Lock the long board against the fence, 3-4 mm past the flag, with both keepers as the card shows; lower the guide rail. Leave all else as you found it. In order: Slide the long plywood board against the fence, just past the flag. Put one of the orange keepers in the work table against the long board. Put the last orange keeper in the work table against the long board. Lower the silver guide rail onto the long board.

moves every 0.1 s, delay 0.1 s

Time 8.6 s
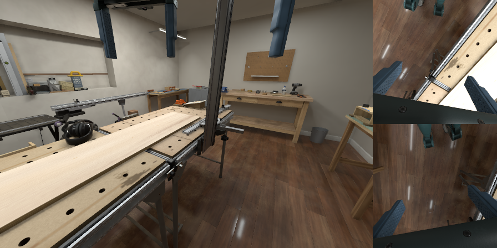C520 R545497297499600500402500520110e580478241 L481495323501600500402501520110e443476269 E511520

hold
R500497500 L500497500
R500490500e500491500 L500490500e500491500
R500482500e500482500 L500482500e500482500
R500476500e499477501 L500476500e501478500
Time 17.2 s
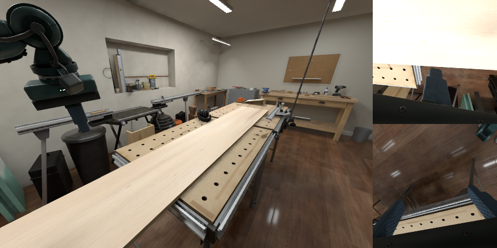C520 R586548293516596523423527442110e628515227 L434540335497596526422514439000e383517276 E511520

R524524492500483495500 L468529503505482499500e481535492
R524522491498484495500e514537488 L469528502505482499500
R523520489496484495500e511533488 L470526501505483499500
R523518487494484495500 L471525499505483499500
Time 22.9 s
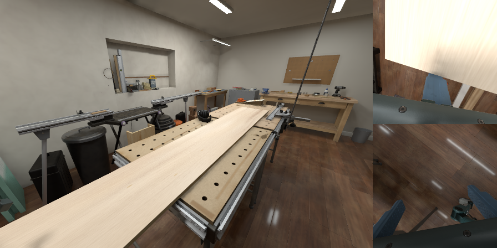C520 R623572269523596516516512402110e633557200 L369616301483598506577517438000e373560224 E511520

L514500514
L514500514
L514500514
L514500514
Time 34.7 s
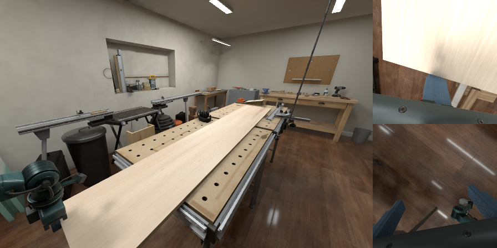C520 R623572269523596516516512402110e633557200 L401617327484598506576516438000e371552261 E511520

L514497514
L514497514
L514497514
L514497514
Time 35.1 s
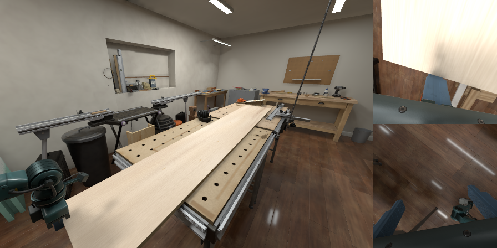C520 R623572269523596516516512402110e633557200 L402617327484598506576516438000e371552263 E511520

L514497514
L514497514
L514497514
L513497514
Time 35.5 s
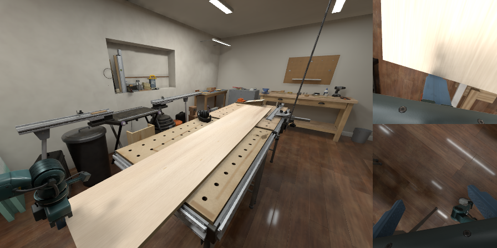C520 R623572269523596516516512402110e633557200 L403617328484598506576516438000e372551264 E511520

L513497515
L514497514
L514497514
L513497514
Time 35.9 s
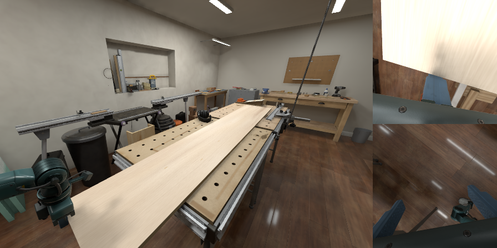C520 R623572269523596516516512402110e633557200 L404617329484598506576516438000e372551266 E511520

L513497513
hold
hold
hold
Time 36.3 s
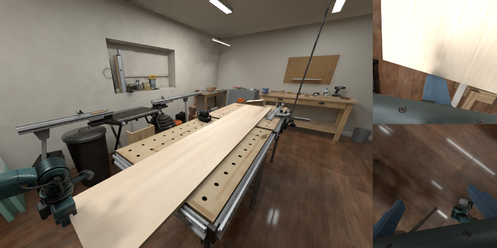C520 R623572269523596516516512402110e633557200 L405617330484598506576516438000e372551266 E511520

L511497512
L512497512
L513497513
L513498513
L513498513
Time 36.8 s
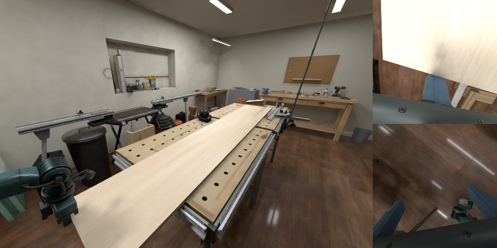C520 R623572269523596516516512402110e633557200 L406617331484598506576517438000e372550267 E511520

L513498513
L513497514
L513497514
L514498514
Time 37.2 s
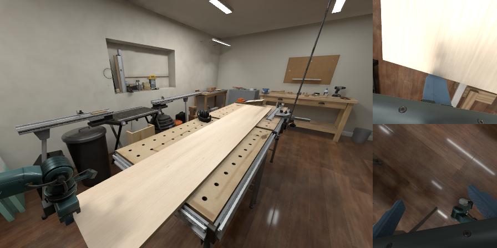C520 R623572269523596516516512402110e633557200 L407617331484598506576516438000e373550269 E511520

L514498514
L514498514
L514497514
L514497514
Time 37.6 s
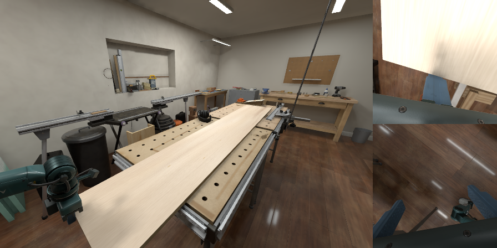C520 R623572269523596516516512402110e633557200 L408617332484598506576516438000e373550270 E511520

L514498514
L515497514
L514497514
L514497515
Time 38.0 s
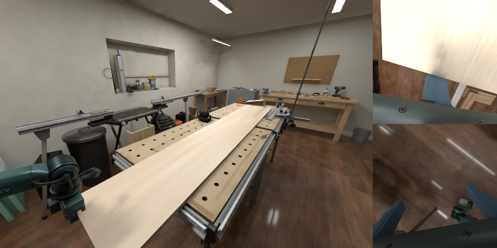C520 R623572269523596516516512402110e633557200 L409617333484598506576516438000e374550272 E511520

L515497515
L515497515
L515497515
L515497515
